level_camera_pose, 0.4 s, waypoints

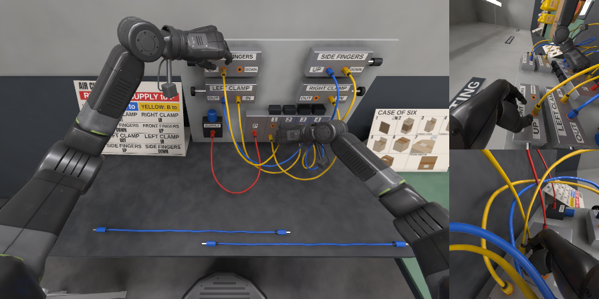R 240 535 539, 14 68 72, -98 17 3, 0, tips 28 42 121, 15 62 126, 7 45 62, -10 43 56, -22 42 51. L -13 227 525, 24 65 72, -94 34 1, 13, tips 15 -27 124, 15 -67 125, 6 -43 71, -10 -41 64, -22 -39 58. Base. Head 0 48. Camera 619, 0 75 67, 100 0 0
R560634385514568572402517503000t500500500i500500500m500500500r500500500l500500500 L497557381524565572406534501013t500500500i500500500m500500500r500500500l500500500 B500500500 E500500

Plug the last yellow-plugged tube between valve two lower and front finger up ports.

Rt496516492i503480493 L495553379524566572406534501013i500501500m500500502r500501501l500500501
